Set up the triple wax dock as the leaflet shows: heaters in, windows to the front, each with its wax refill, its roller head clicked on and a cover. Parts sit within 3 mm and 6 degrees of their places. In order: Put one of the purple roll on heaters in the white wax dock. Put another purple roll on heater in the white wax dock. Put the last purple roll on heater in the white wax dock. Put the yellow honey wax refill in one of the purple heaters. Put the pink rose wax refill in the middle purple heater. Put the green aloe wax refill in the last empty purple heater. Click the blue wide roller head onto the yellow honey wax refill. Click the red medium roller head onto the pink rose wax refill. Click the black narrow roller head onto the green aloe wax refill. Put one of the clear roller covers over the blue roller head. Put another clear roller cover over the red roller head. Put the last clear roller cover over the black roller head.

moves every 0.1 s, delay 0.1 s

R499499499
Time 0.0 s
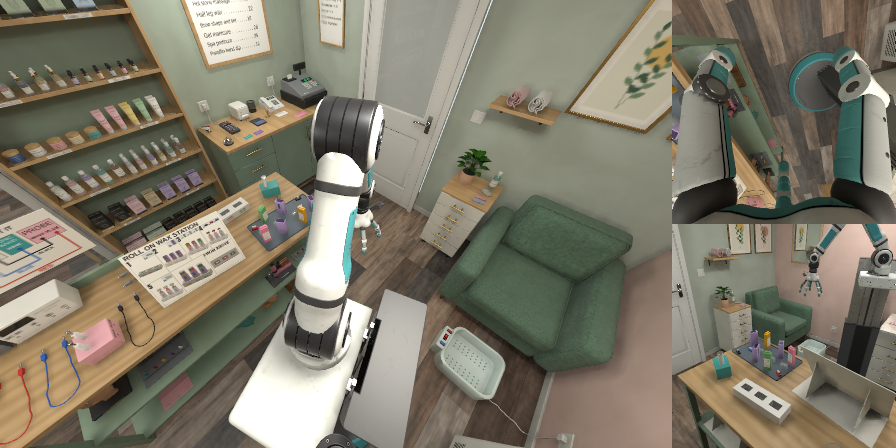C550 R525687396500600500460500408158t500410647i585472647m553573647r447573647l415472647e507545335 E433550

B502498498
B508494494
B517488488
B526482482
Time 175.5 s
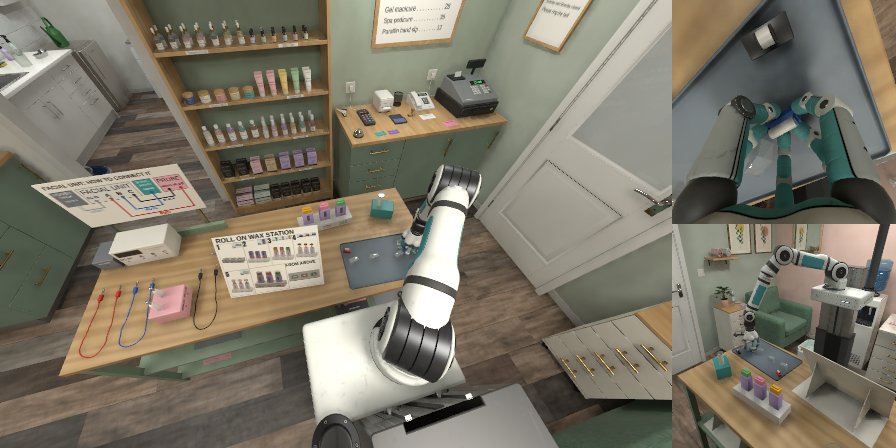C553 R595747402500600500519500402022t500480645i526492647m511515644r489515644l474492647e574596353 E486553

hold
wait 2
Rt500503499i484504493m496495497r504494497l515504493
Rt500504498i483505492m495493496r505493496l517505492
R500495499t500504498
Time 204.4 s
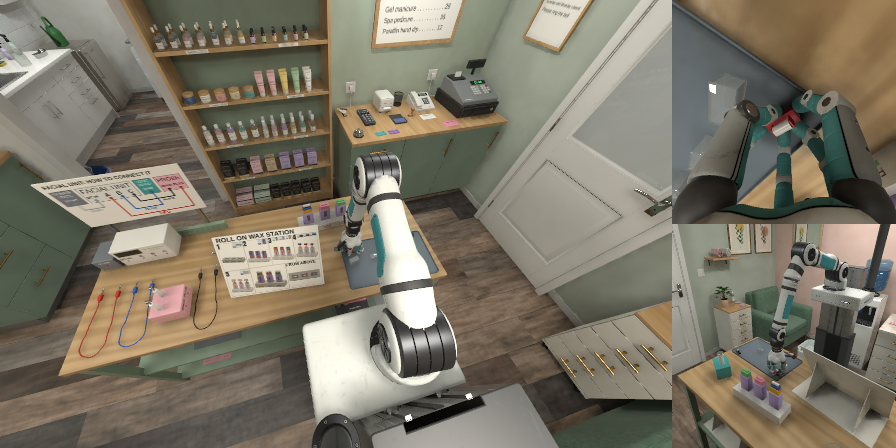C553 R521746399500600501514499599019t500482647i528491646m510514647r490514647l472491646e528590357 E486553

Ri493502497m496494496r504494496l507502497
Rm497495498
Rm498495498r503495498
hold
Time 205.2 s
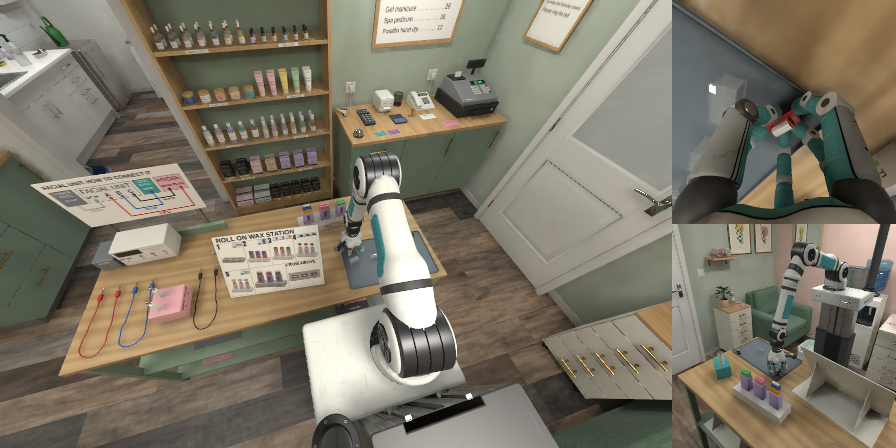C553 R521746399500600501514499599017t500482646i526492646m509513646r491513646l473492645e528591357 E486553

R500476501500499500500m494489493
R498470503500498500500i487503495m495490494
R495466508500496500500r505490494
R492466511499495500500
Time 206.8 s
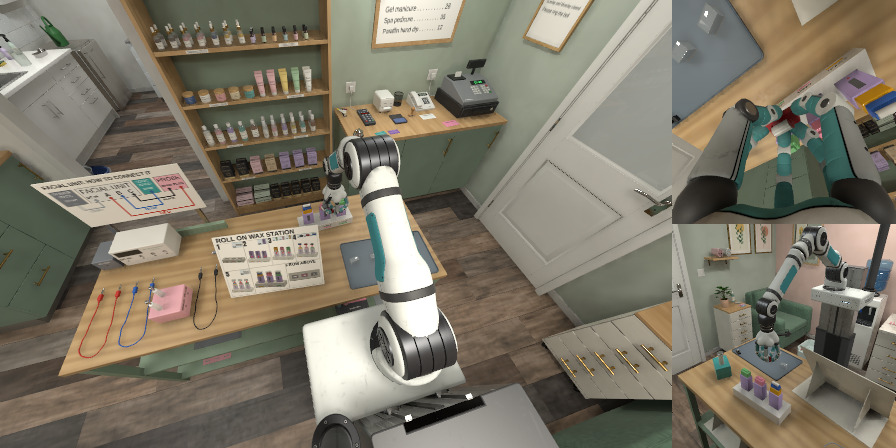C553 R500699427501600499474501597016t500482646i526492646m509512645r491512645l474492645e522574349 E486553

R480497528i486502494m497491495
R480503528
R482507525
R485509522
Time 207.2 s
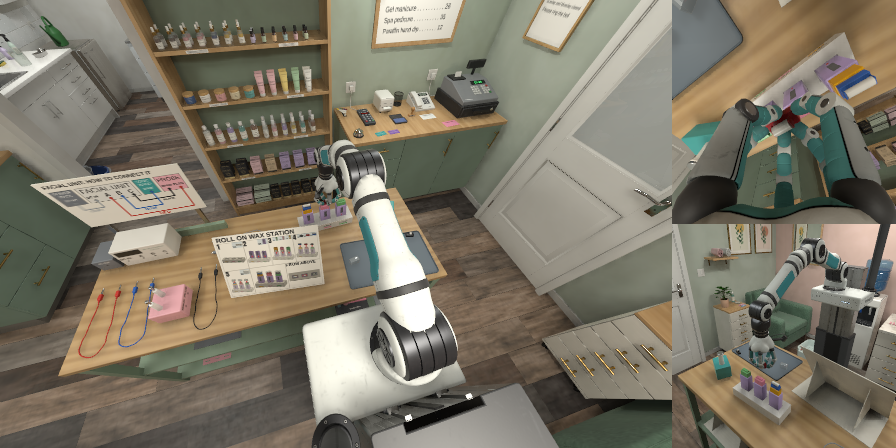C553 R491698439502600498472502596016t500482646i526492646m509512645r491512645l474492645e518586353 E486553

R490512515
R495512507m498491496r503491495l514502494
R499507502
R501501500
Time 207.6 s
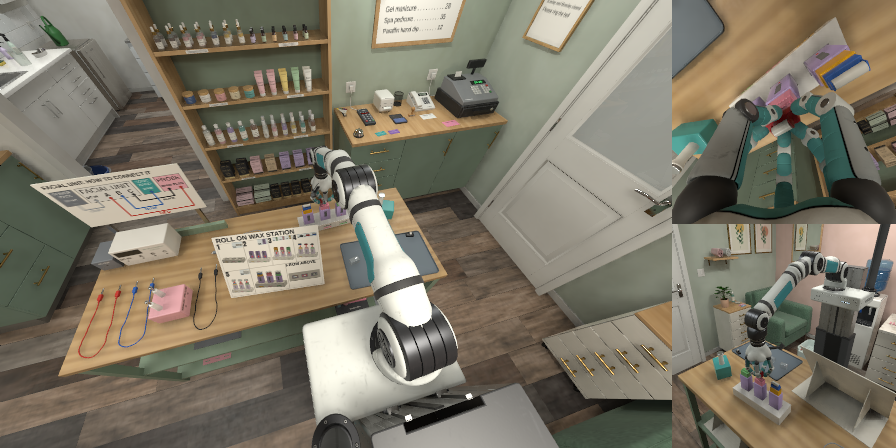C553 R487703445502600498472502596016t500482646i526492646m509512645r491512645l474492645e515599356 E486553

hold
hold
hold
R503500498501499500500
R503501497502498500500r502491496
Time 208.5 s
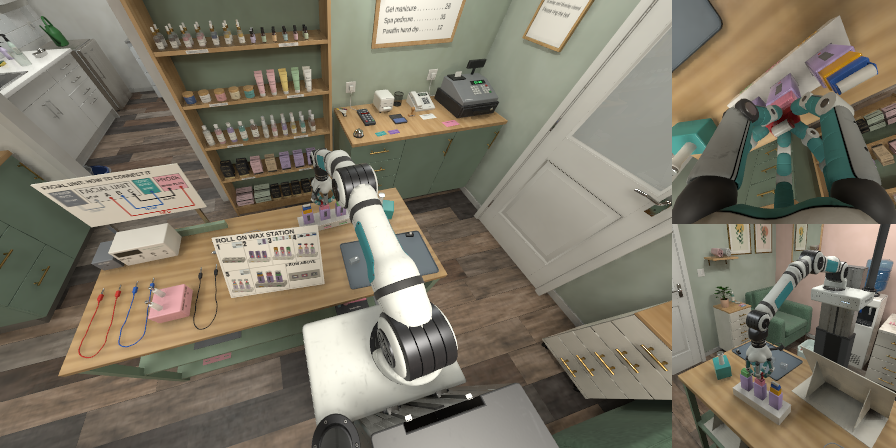C553 R488705445501600501470500595016t500483646i526492646m509512646r491513646l474492645e515598356 E486553

R502502499
R502502498
hold
R501500499
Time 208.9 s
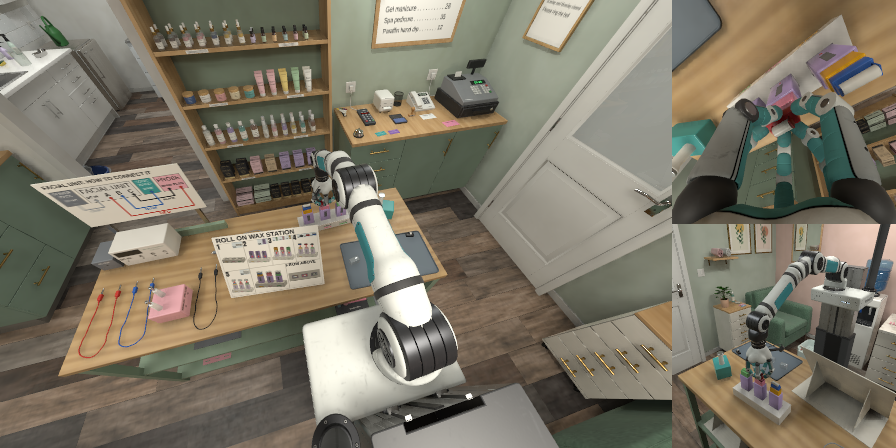C553 R488706445501600501470500595016t500483646i526492646m509513646r491513646l474492645e515599357 E486553

hold
R502501499
R502501499
R502501499
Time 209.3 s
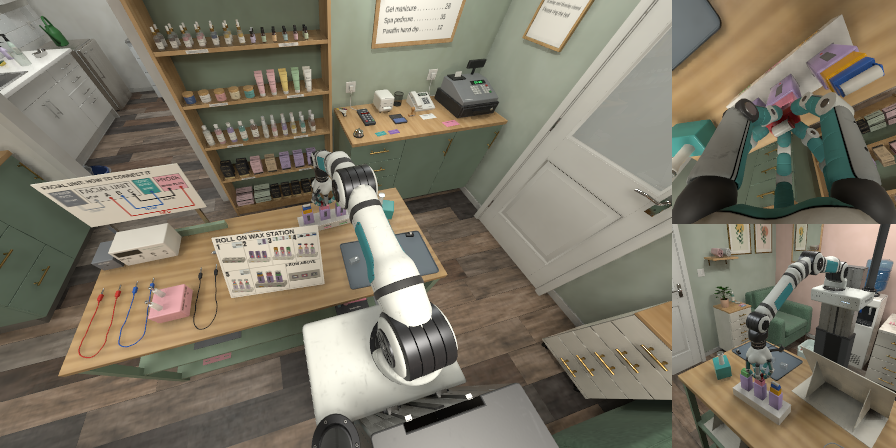C553 R488707445502600501470500595016t500483646i526492646m509513646r491513646l474492645e515599357 E486553

R501501499
hold
R501500499t500511494m499491496r501490496
R502500499
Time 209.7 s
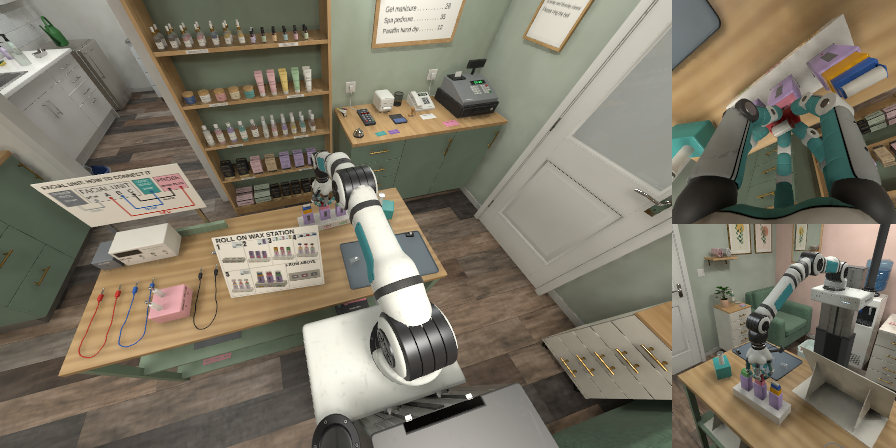C553 R488707445501600501470500595016t500483646i526492646m509513646r491513646l474492645e515600357 E486553

R502501499
R501501499
Ri485501494l515502494
R501502498
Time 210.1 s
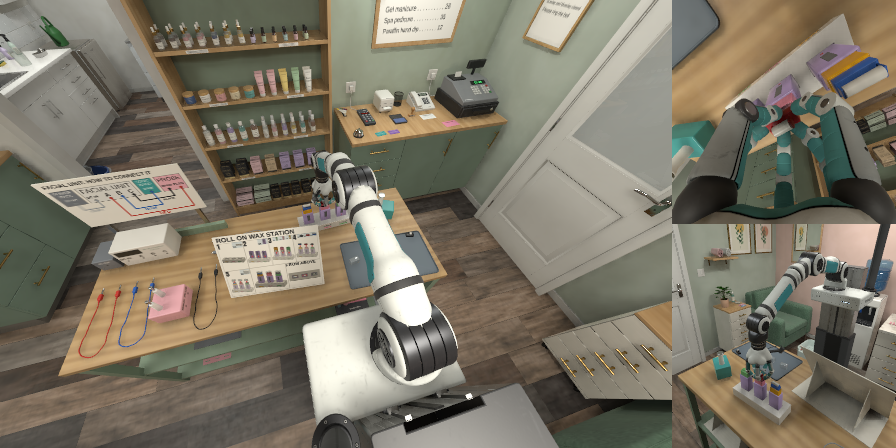C553 R488708445501600501470500595016t500483646i526492646m509513646r491512646l474492645e515600357 E486553

R501503498
R501499499
R502498499
hold
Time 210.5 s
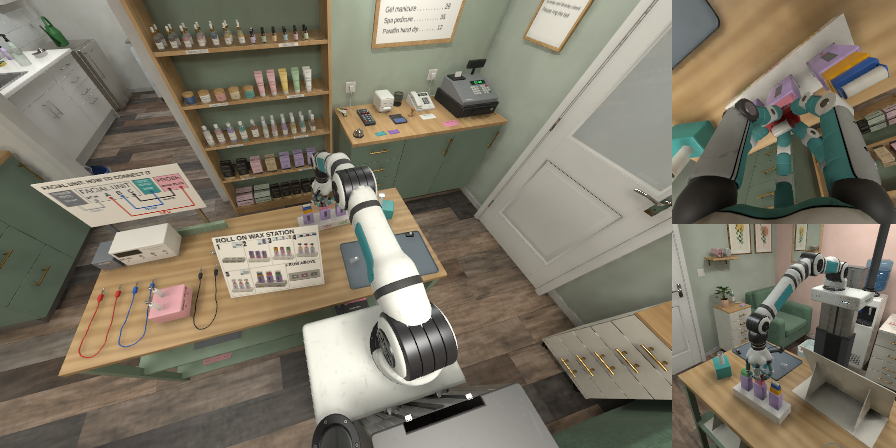C553 R488708445501600501470500595016t500483646i526491646m509512646r491512646l474492646e515600357 E486553

hold
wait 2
R501499498t500515491i483502492m498490495r502489494l517502492
Rt500518489i479503489m495486492r505485491l521503489
R501500498i478503489
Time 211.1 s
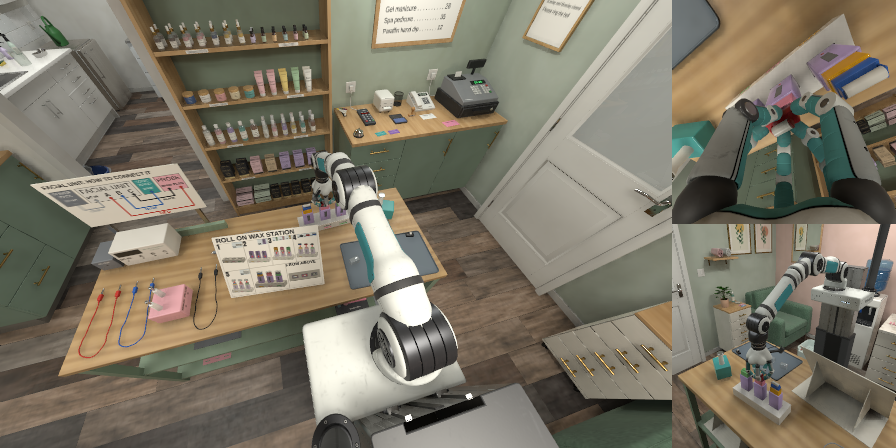C553 R488708445501600501470500595016t500483646i526491646m509512646r491512646l474492646e515600357 E486553

Rt500517490m495485492r505485491l522503489
R501501499t500516490
hold
R501502499
hold
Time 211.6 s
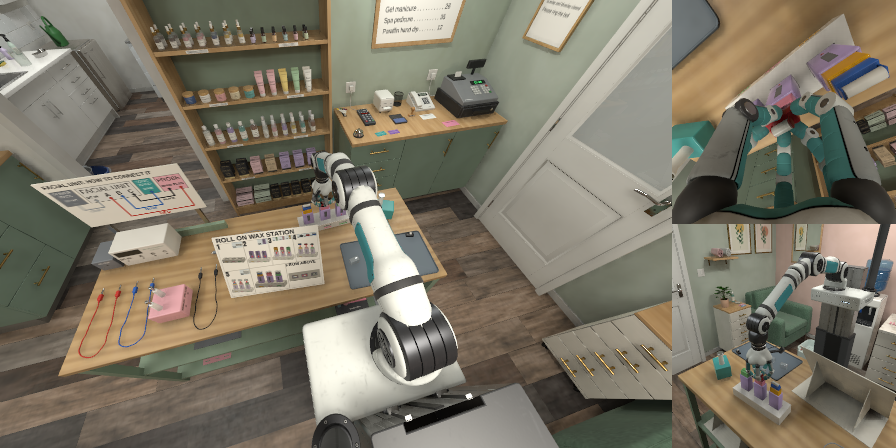C553 R488708445501600501470500595015t500483646i525491645m509512645r491512645l474492645e515600357 E486553

hold
R502503498
R502504498
Rm497486492r503486492
R502504498
R502504498
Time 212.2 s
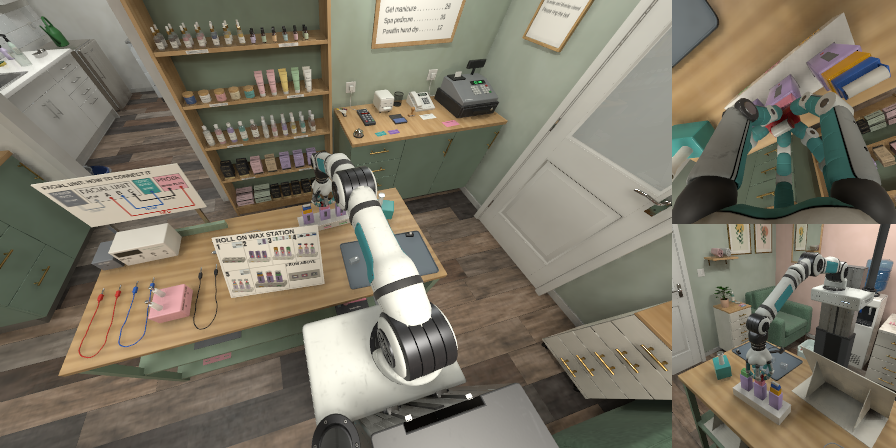C553 R488708445501600501470500595015t500483646i525491645m509512645r491512645l474492645e515601357 E486553

R502505498
hold
R502505497
R502506497
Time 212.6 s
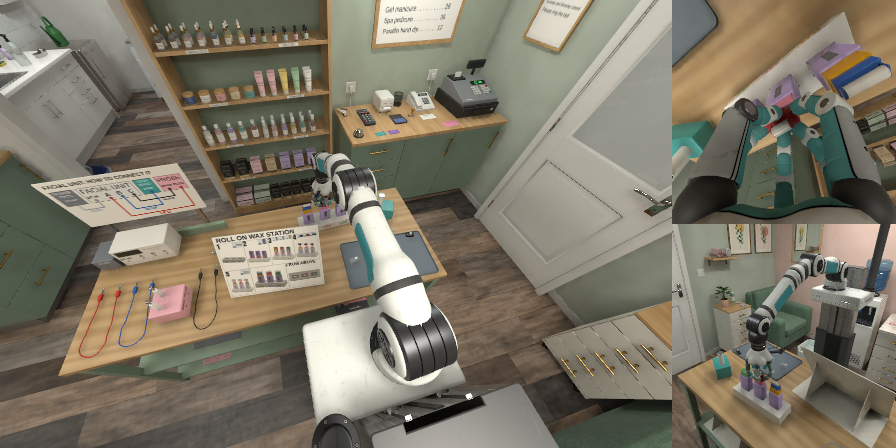C553 R488709445501600501470499595015t500482646i525491645m509511645r491512645l474492645e515601357 E486553

Rt500517490i478503488m498487493r502486493
R502507497
hold
R502507497
hold
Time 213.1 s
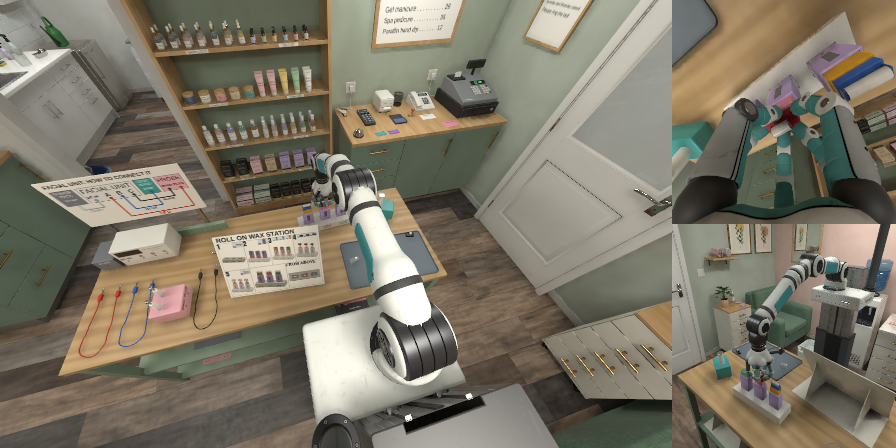C553 R488709445501600501470499595015t500483646i525491645m509512645r491512645l474492645e515602357 E486553

R502506497
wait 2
R502504497
R502502497i479503490m498487495r502487494l522502489
R502500498
R501498498
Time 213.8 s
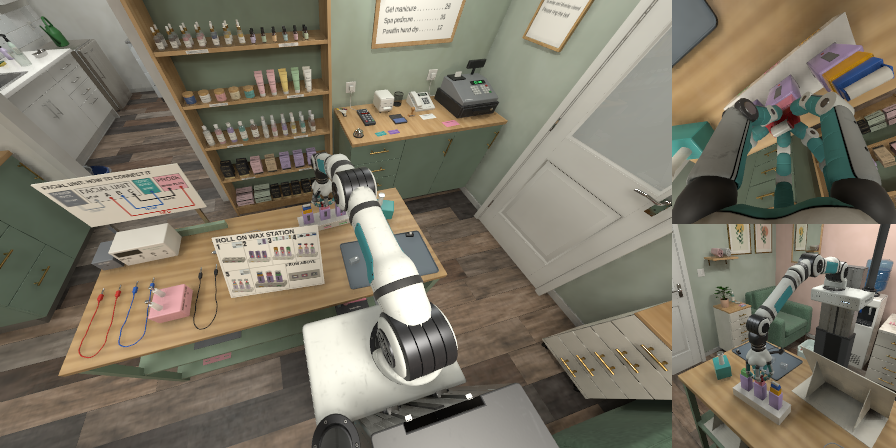C553 R488709445501600501470500595015t500483646i525491645m509512645r491512645l474492645e515601357 E486553

R502497498i478503489m498487494r502486493l523503488
R502496498
R502495498
R502495499
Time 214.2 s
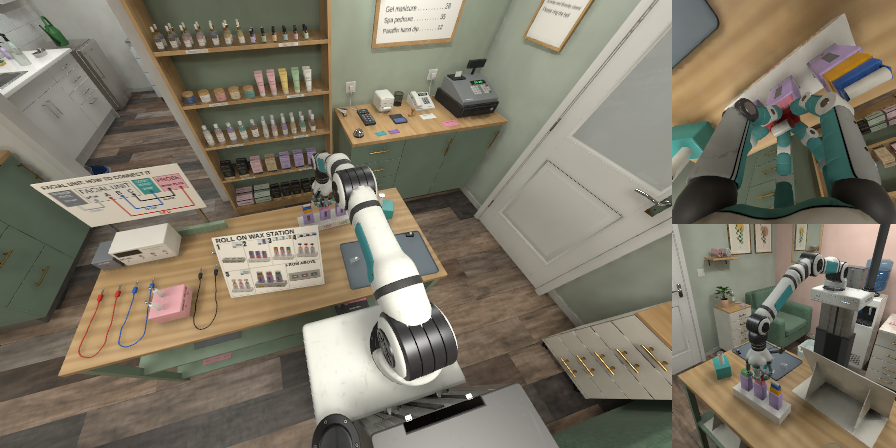C553 R488709445501600501470500595015t500482646i525491645m509512646r491512645l474491645e515600357 E486553

R501496499
R501496499
hold
hold
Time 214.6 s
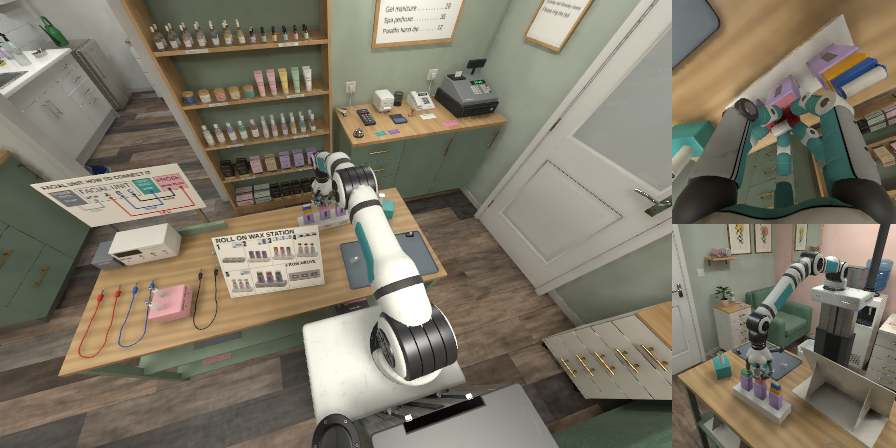C553 R488707445501600501470500595015t500482646i525491645m509512646r491512645l474492645e515600357 E486553

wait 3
R502501499
R502502499
R502502498m499487494r501487494l523502488
R501502499
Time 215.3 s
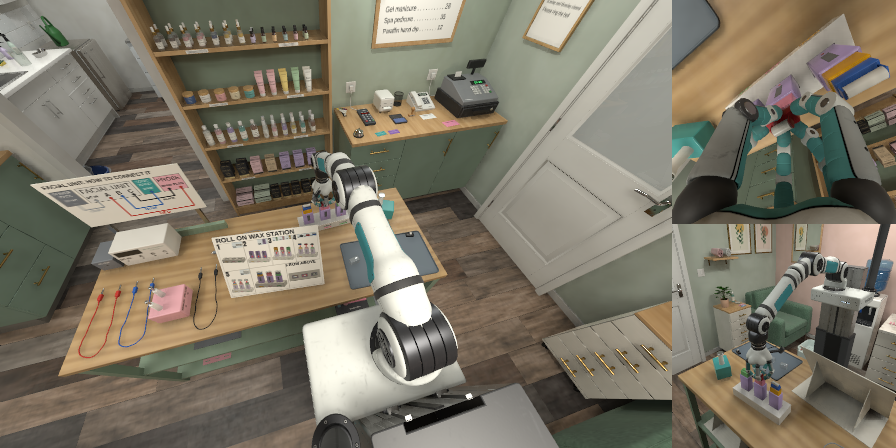C553 R488708445501600501470500595015t500482646i525491645m509512646r491512645l474491645e515600357 E486553

hold
Rt500513492i483502492m498491495r503491495l518502491
Rt500505498i494501498m500497499r500497499l506501498
Rt500499500i501500500m501500500r499500500l499500500
Rm501500500r499500500
Rt500499500m501500500r499500500
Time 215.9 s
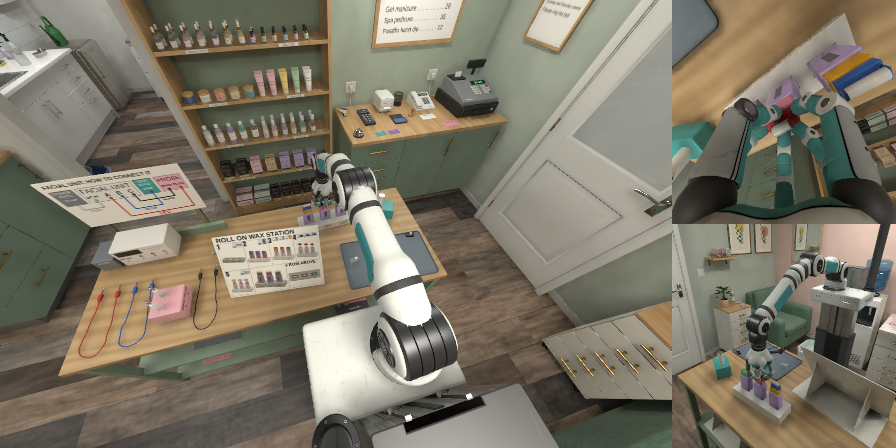C553 R488709445501600501470500595018t500481646i527491646m509513646r491513646l473491646e515601357 E486553

Ri500499500m501501500r499501500l500499500
Rt500498500i502499500m502502500r498502500l498499500
Rt500491500i507497500m507508500r493508500l493497500
Rt500486499i513496500m511514500r490513500l488496500
Rt500488500i511497501l490497501
Ri506499501m506508501l495498501
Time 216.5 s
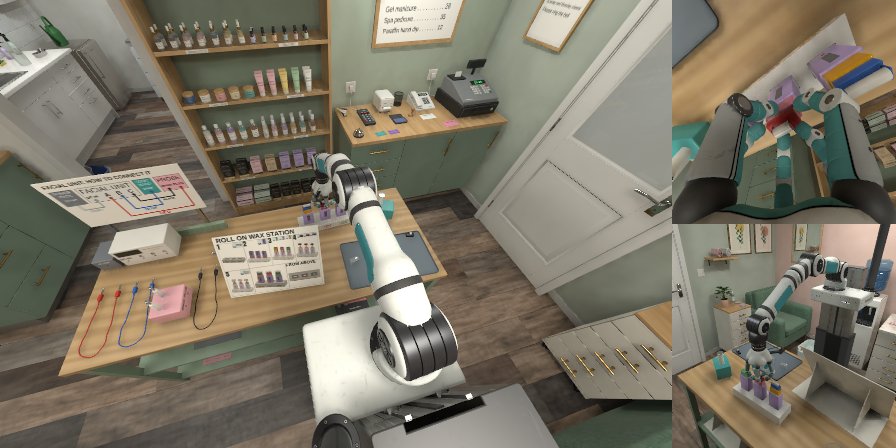C553 R488709445501600501470500595034t500473646i533489646m514519646r486519646l467489646e515601357 E486553

Ri501500501r498504501l499500501
R501498499i498501500l502501500
R501495499
R501491499i497501500l503501500
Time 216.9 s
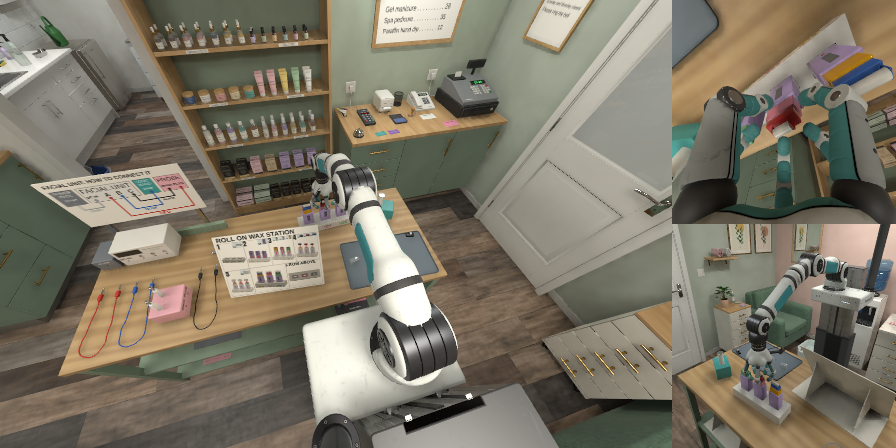C553 R488709445501600501470500595052t500466646i538487647m520527647r480527647l462487647e515601357 E486553

R502486499i497501500l503501500
R502481499i497501500l503501500
R502479499500500501500i497501500l503501500
R501479499i497501500l503501500
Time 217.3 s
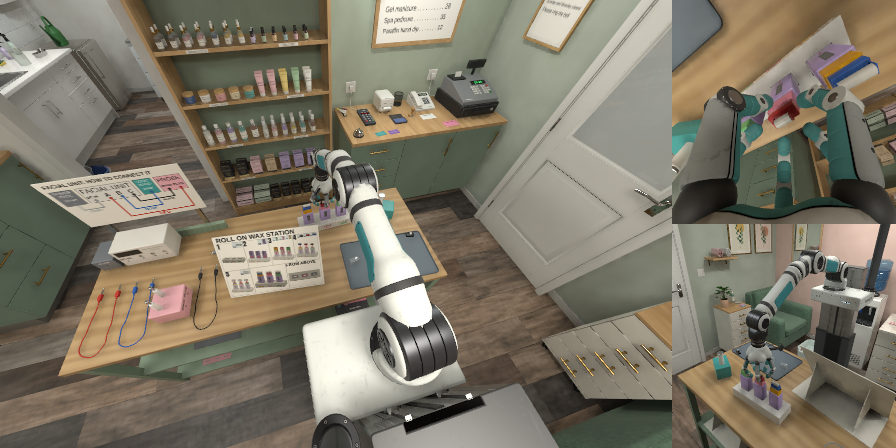C553 R488704445501600501470500595052t500466646i535489646m520527647r480528647l465489647e515597356 E486553

R501484499499500501500
R501488499
hold
hold
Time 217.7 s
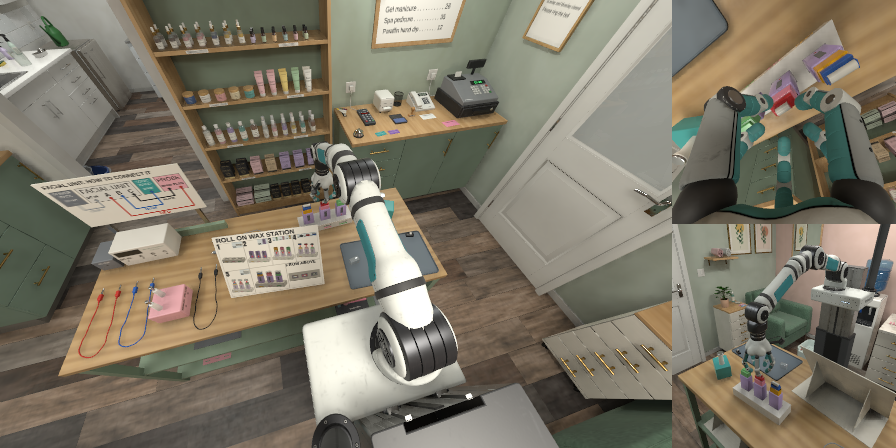C553 R488697445500600500470500595052t500466646i533489646m520527647r480528647l468489647e516593355 E486553

hold
hold
R509498497
R518497496
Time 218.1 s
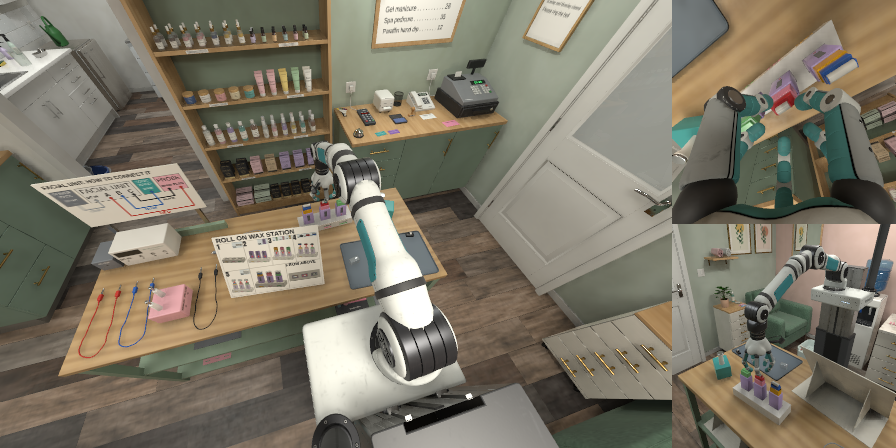C553 R488697445500600500470500595052t500466646i532489646m520527647r480528647l468490647e516593355 E486553

R529496494
R537497491
R544498490500501500500
R547501489500502500500
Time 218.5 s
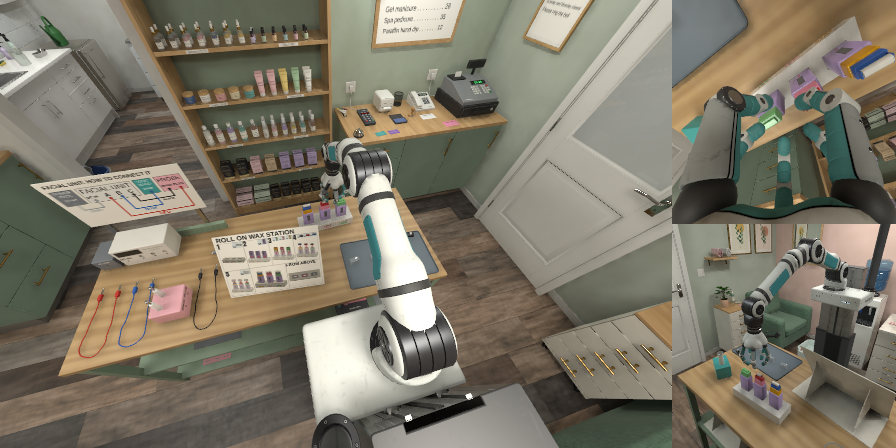C553 R501696442500600500470500595052t500466646i532489646m520527647r480528647l468490647e521586354 E486553

R547505489500503500500
R546508489500503500500t500501500
R545511489500504500500
R544513489500504500500i499500500m499499500r500499500l501500500
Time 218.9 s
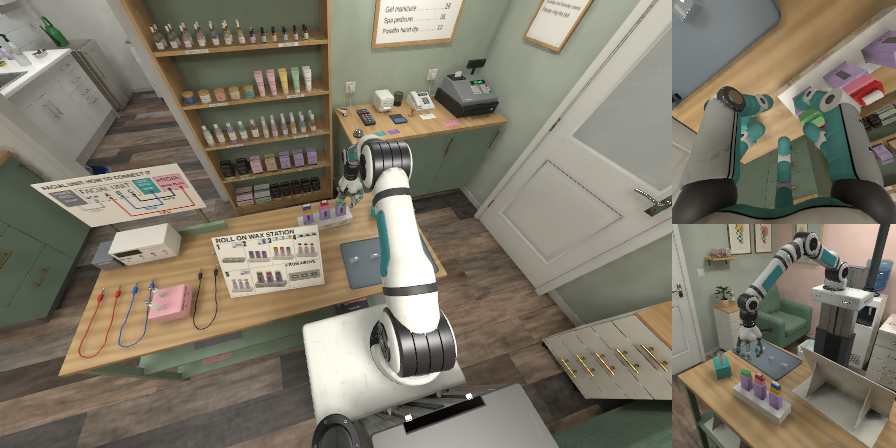C553 R521699438500600500474500597052t500466646i532489646m520527647r480528647l468490647e530580353 E486553

R544513489500504500500t500502499i496501498m497496498r503496498l505502498
R544513489500504499500t500501500i499500500m499499500r501499500l501500500
R545512490500505499500t500502500i498501500m498497499r502497499l503501499
R545512490500505500500t500505499i493502498m495494498r504494498l507502498
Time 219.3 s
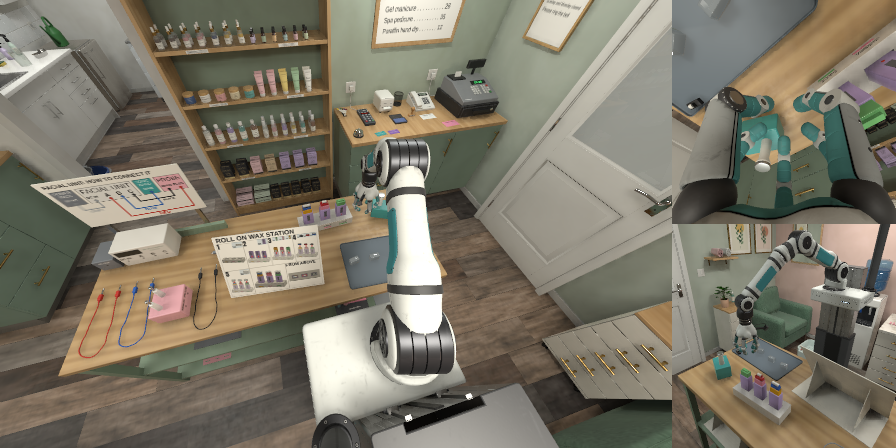C553 R540705434500600500480500598047t500468646i530490646m519525646r482526646l470490646e539579353 E486553

R545513491500504500500t500500501i500500501m500501501r499501501l499500501
R546513490500504500500m501502501
R546513490500504500500t500497501
R545513489500504499500r499502500
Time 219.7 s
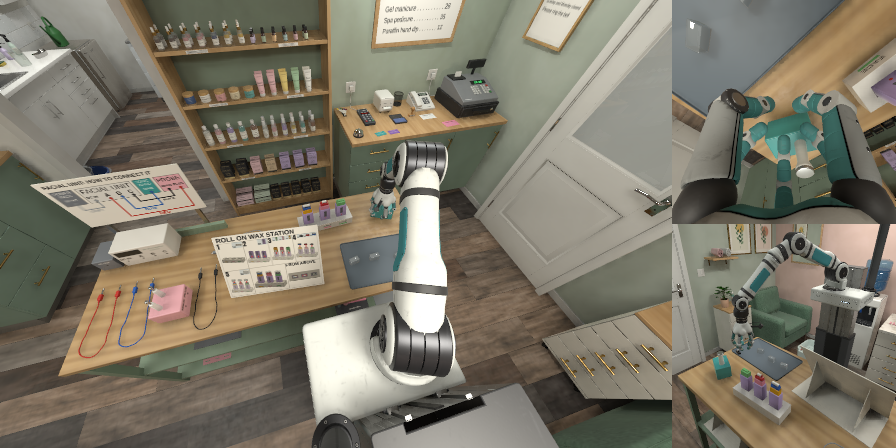C553 R559711430499600500487500599046t500469647i529490646m518525646r482525647l471491647e549580354 E486553

R544513490500505499500i501500500m501501500
R544512491500505500500
R544512490500504500500
R543513489500504500500
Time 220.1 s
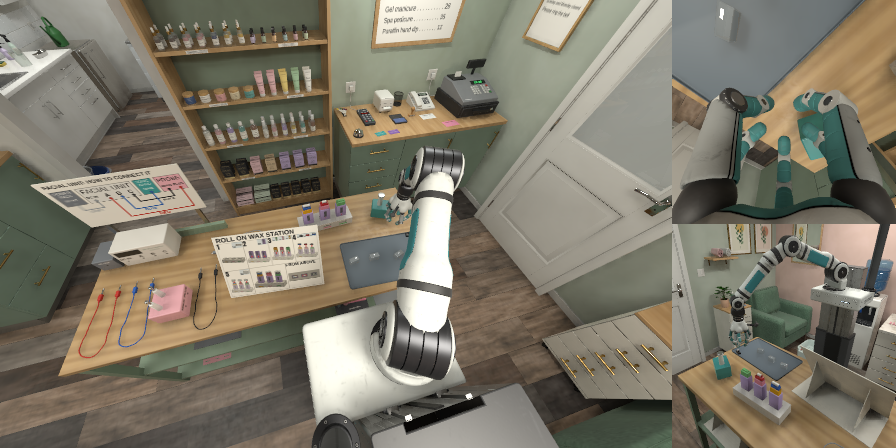C553 R579717426499600500494500600048t500468647i530490647m519526647r481526646l470490647e560584354 E486553

R540515489501504499500
R536519489500503499500
R530523491500502500500
R524526494
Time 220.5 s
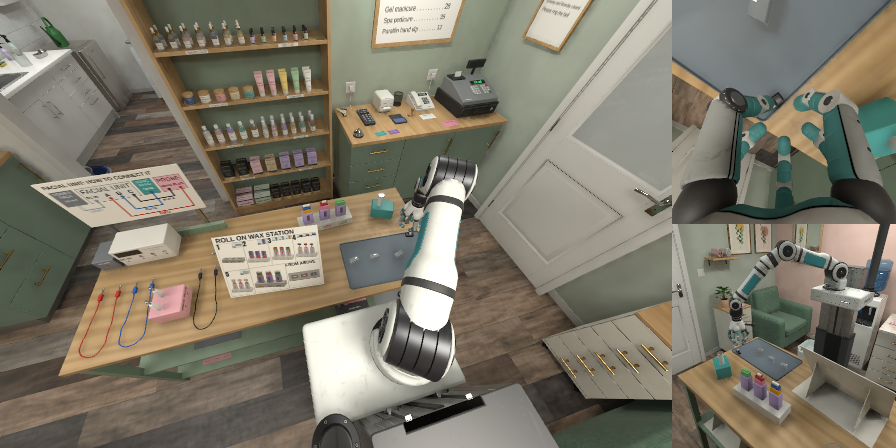C553 R596725422500600500499500600049t500468647i531490647m519526647r481526646l470490647e569590353 E486553

R515523496500501499500
R507517497
R502508498
R500501499501500500500
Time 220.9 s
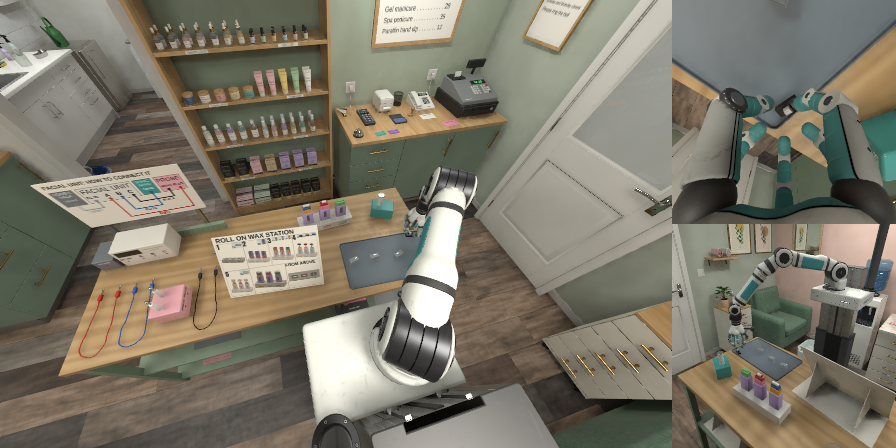C553 R601734421500600499500501600049t500468647i531490647m519526647r481526646l470490647e573599354 E486553

hold
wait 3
R499499499
R498499499
hold
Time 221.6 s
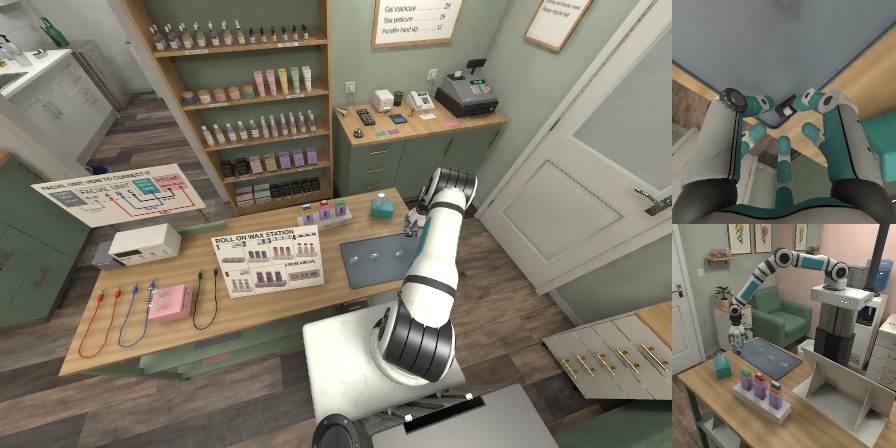C553 R601734421500600500500500600049t500468647i531490647m519526647r481526646l470490647e574599354 E486553

hold
hold
R500500499
R500502499
R499504499
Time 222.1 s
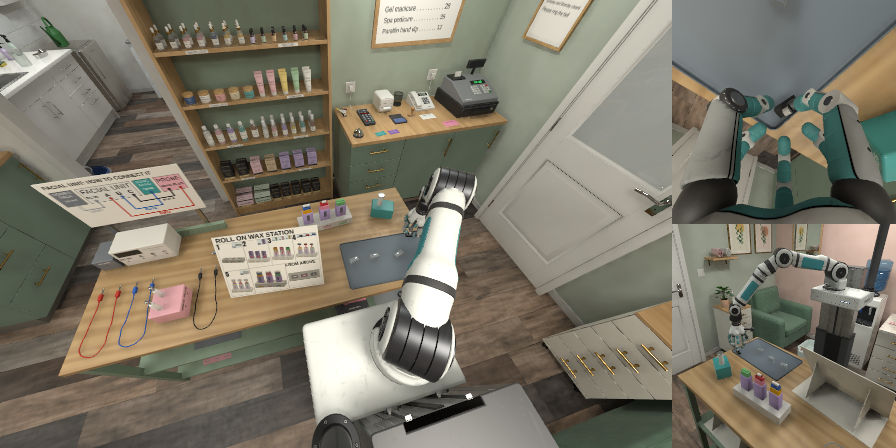C553 R601734421500600500500500600049t500468647i531490647m519526647r481526646l470490647e574599354 E486553

R499504499
R499504499
R500504500
R500504500
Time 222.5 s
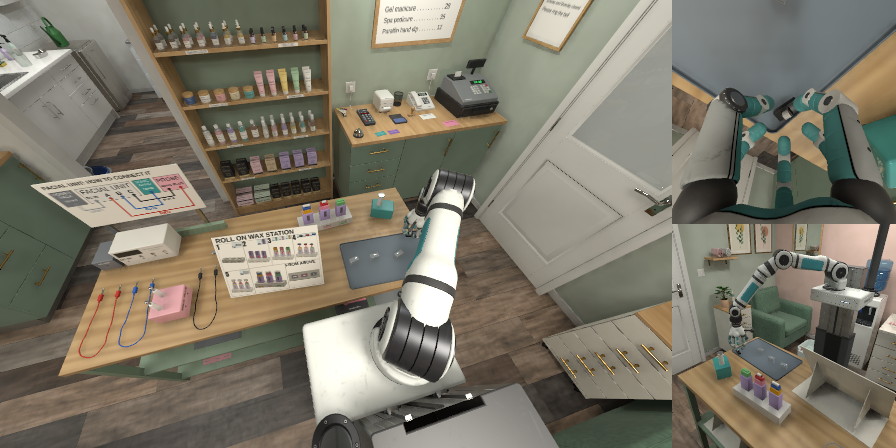C553 R601737421500600500500500600049t500468647i531490647m519526647r481526646l470490647e574601355 E486553

R499505499
R499505499
R499504499
R499504499
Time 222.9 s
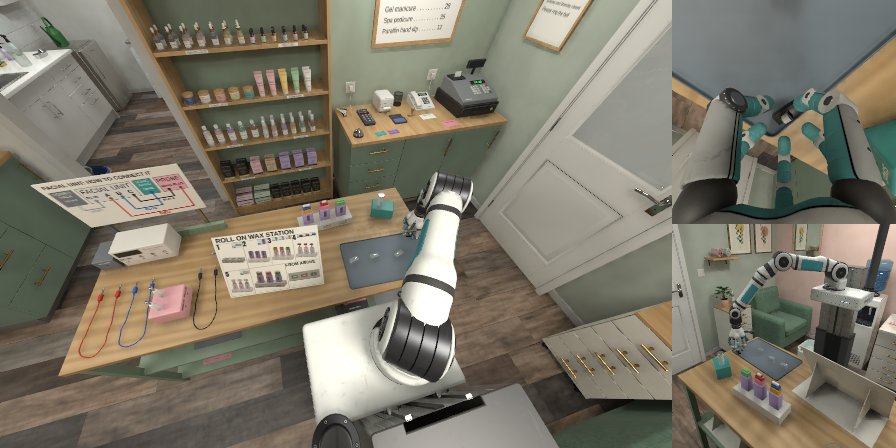C553 R601739421500600500500500600049t500468647i531490647m519526647r481526646l470490647e574604355 E486553

R499505499
R499505499
R500504500
R500504500
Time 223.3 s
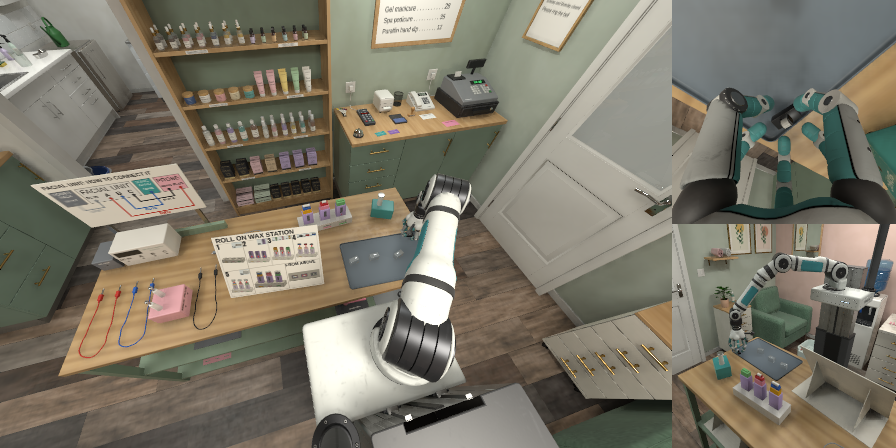C553 R601742421500600500500500600049t500468647i531490647m519526647r481526646l470490647e574606355 E486553

R500503498
R499502497
R499501496
R499500496
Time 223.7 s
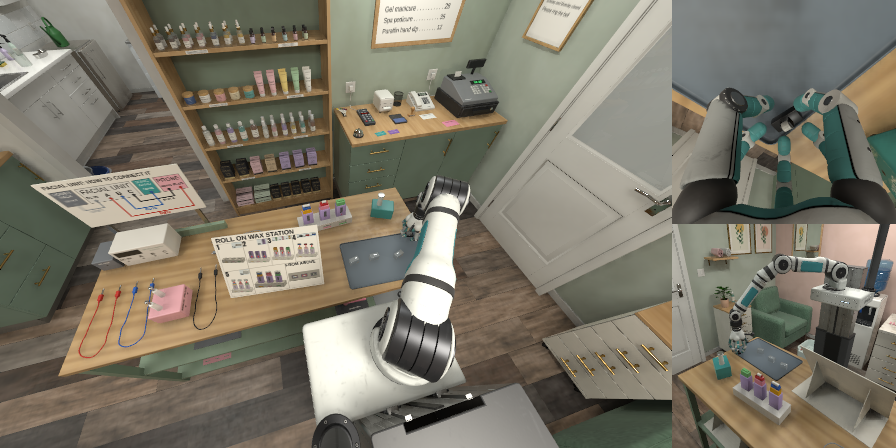C553 R601743421500600500500500600049t500468647i531490647m519526647r481526646l470490647e574607356 E486553

R500499495
R500499495
R500499494
R500498494
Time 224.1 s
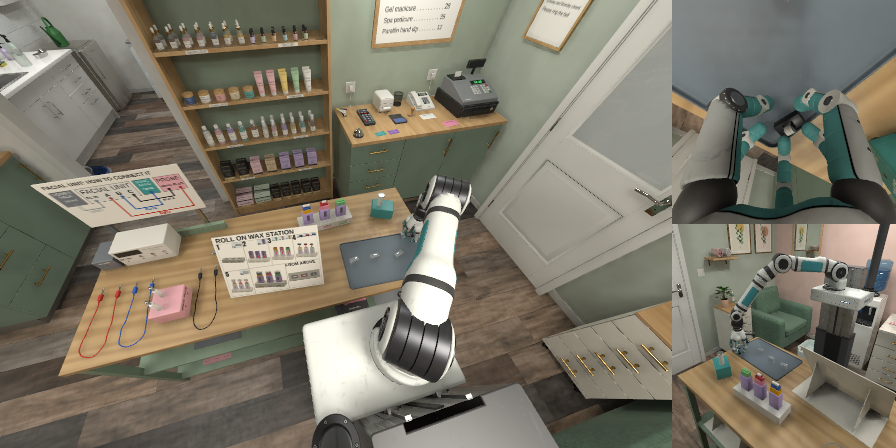C553 R601744420500600500500500600049t500468647i531490647m519526647r481526646l470490647e574606355 E486553

R499498494
R499498494
R499499493
R499499493
